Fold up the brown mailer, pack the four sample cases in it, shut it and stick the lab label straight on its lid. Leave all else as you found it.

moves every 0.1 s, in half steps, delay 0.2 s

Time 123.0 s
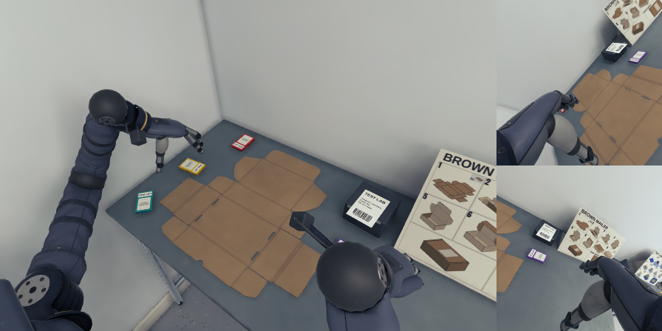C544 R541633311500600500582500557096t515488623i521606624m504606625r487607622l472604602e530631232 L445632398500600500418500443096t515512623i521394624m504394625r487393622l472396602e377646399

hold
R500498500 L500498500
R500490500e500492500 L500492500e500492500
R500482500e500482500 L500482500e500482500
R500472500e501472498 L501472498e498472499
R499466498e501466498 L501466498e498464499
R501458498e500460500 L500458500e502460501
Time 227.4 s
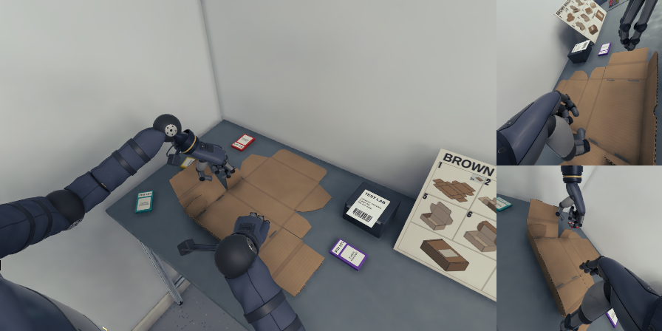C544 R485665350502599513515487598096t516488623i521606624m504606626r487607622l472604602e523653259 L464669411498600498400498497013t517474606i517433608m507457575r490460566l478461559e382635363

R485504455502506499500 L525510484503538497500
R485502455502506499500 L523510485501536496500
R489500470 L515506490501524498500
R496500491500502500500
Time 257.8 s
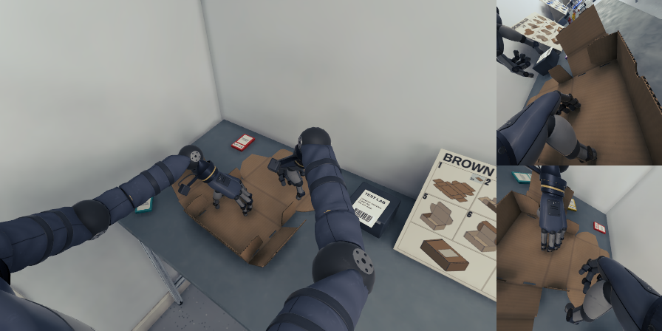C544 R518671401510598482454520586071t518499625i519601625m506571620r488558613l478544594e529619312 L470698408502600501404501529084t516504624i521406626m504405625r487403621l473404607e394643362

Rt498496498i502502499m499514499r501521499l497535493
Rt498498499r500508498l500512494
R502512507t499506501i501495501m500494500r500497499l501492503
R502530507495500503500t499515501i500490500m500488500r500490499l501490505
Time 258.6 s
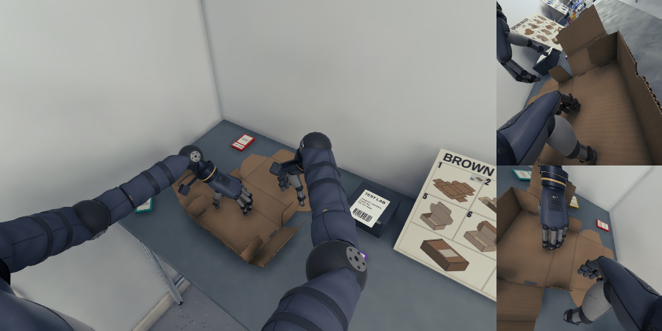C544 R518678401507597478453522586071t515505624i521591626m504590625r488592622l473586610e524620314 L470698408502600501404501529084t516504624i521406626m505405625r487403621l473404607e394643362

R502544507t500511500i500487500m500488500r500488500l500496500
R502538507t500509500i500488500m500495500r500489500l500497500
R502532507498498499500t500502500i500495500m500495500r500495500
R502520507t500503500i500496500m500497500r500497500
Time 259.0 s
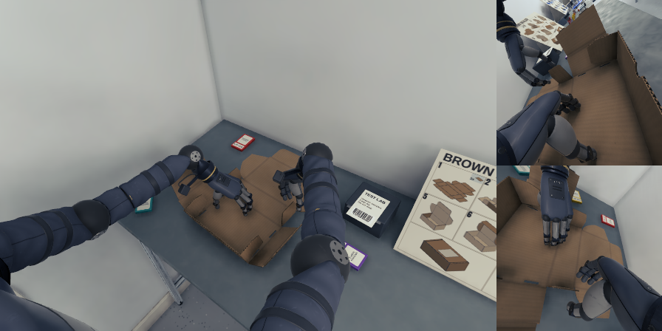C544 R518686401505597477453522585043t515518625i521577625m504576625r488576622l473576609e519620317 L470698408502600501404501529084t516504624i521406626m505405625r487403621l473404607e394643362

Rt501505499i500497500
Rt501500500i500499500
Rt501500500i500499500m500499500
Rt500503500i500495500m500495500r500495500l500495500
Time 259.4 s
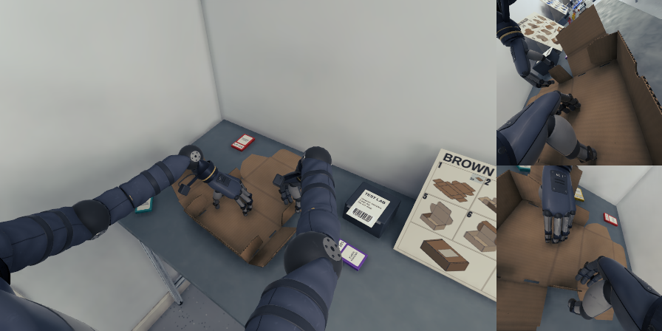C544 R518688401505597477452523585037t516521624i521573625m504573625r488573622l473575609e518620318 L470698408502600501404501529084t516504624i521406626m505405625r487403621l473404607e394643362

hold
Rt499504500i500495500m500495500r500495500l500495500
Rt499504500i500495500m500495500r500495500l500495500
Ri500495500m500495500r500495500l500495500
Rt500504500i500495500m500495500r500495500l500495500
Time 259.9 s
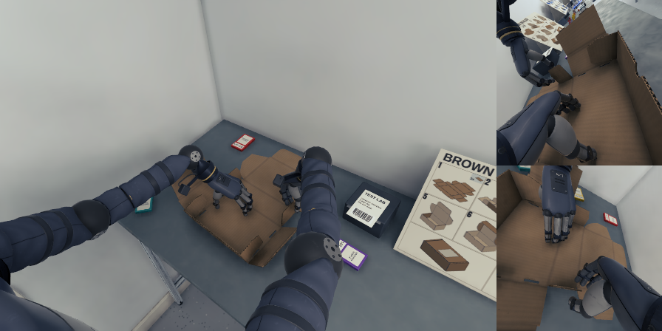C544 R518688401506597477452523585027t515525624i521567625m504567625r488568622l472569609e518620318 L470698408502600501404501529084t516504624i521406626m505405625r487403621l473404607e394643362

Rt500504500i500495500m500495500r500495500l500495500
Rt500504500i500495500m500495500r500495500l500495500
Rt500504500i500495500m500495500r500495500l500495500
Rt500504500i500494500m500495500r500495500l500495500
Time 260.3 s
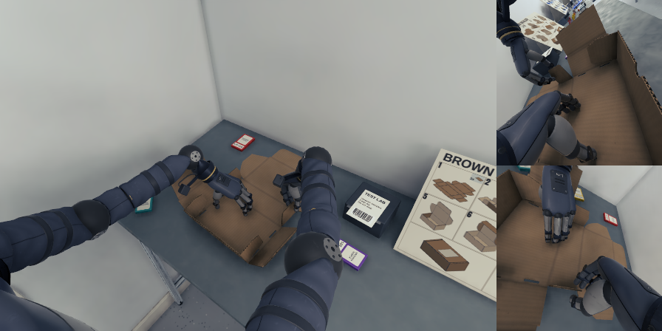C544 R518688401506597477452523585016t515530624i521561626m504561625r488561622l472563609e518620318 L470698408502600501404501529084t516504624i521406626m505405625r487403621l473404607e394643362

Rt500504500i500494500m500495500r500495500l500494500
Rt500505500i500494500m500495500r500494500l500494500
Rt500502499i500498499m500499499r500494500l501494500
Rt501513496i500494497m500496498
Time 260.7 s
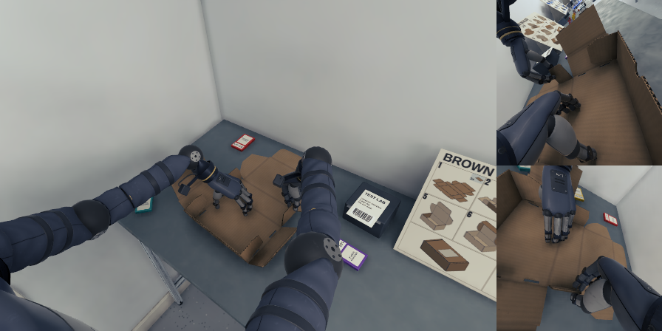C544 R518688401506597477452523585006t515533625i521554626m504556626r488555622l472556609e518620318 L470698408502600501404501529084t516504624i521406626m505405625r487403621l473404607e394643362

Rt503522491i499490495m500493496
Rt503526488i499489494m500491495
R500504506t503524490m501490495
R498498501i500488495m501488495r500498500l500499500
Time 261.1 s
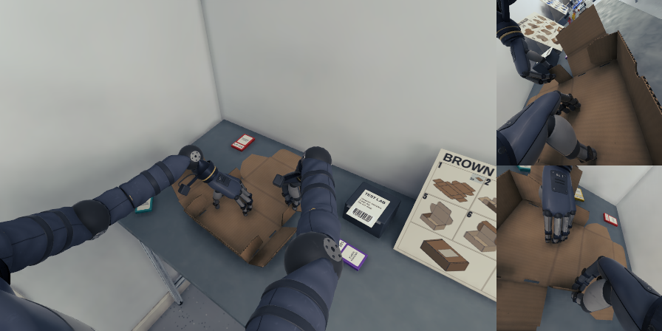C544 R518688401505597477452523585001t515537623i520550624m504557626r488550622l473551609e518620318 L470698408502600501404501529084t516504624i521406626m505405625r487403621l473404607e394643362

R493490494501502498500m501487494
R485484486508502492500e558532453
R478484480514502487500e563532442
R475488477519500482500
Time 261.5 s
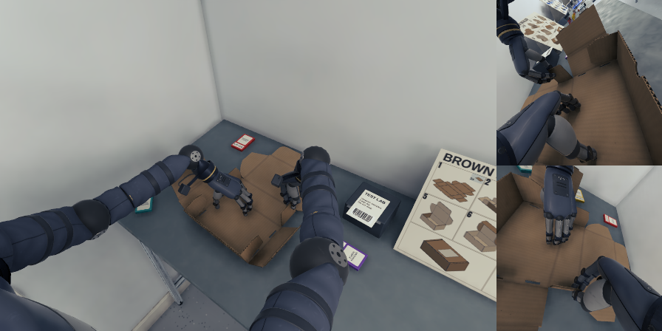C544 R516686400507597479453522585000t515538623i524549624m504557626r488548622l473550609e525624312 L470698408502600501404501529084t516504624i522406626m505405625r487403621l473404607e394643362

R475492479522500479500
R475494479525500478500t505523490i496489494 L492542500
R475498479525500476500
R473500478525500476500
